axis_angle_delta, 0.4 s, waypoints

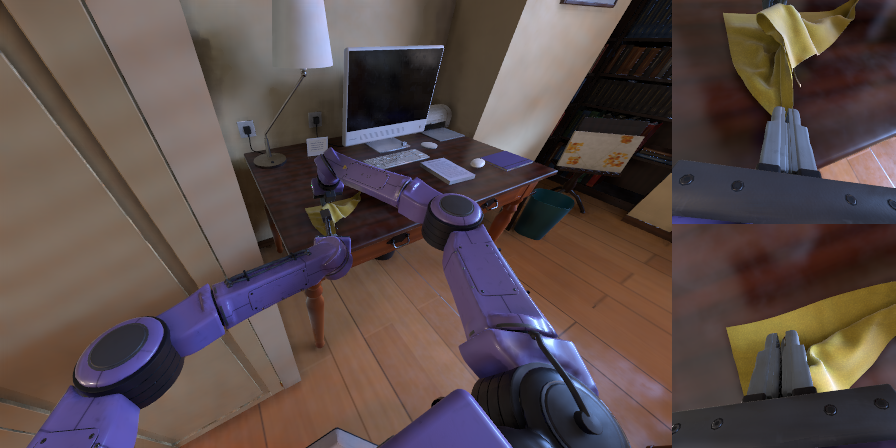R 740 -302 45, 46 -9 -88, -19 -98 0, 6. L 574 -254 21, 74 -39 -54, -46 -89 0, 2. Camera 126 -38 503, 68 -34 -65, -45 -89 0

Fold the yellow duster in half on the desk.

right position: 1.9 -0.5 0.6; rotation: -0.24 -0.97 -0.04 3.7; gripper: 0.5
left position: -0.5 0.0 -0.1; rotation: 0.25 0.92 -0.30 0.9; gripper: 0.0
